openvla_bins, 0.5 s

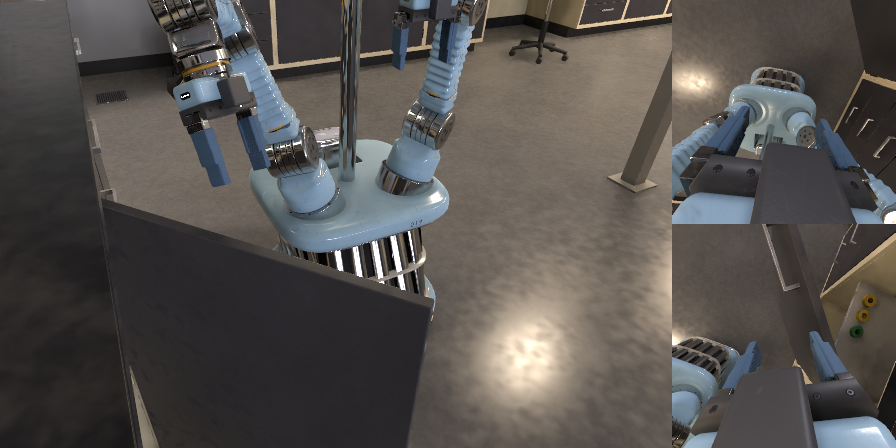R -131 -76 667, 28 93 24, -53 36 -77, 71. L 163 -313 921, -1 81 58, -90 24 -36, 94. Camera 1203, 1 -82 -58

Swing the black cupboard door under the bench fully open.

127 166 89 107 110 106 182 128 128 128 128 128 128 255
